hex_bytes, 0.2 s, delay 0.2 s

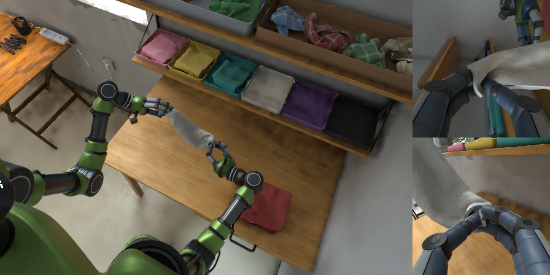R 43 988 534, -37 17 91, 93 0 37, 0, tips 0 -7 146, 12 9 147, -12 5 146. L -135 826 599, 98 2 -18, -1 100 6, 0, tips 0 7 146, 12 -6 147, -12 -4 147. Base. Camera 2017, 1 86 50, 100 -1 0

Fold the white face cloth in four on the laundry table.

7CF7E0825800800800FFF8008008008008008008008008007F57E28077F681386DFFF800800800800800800800800800800800800
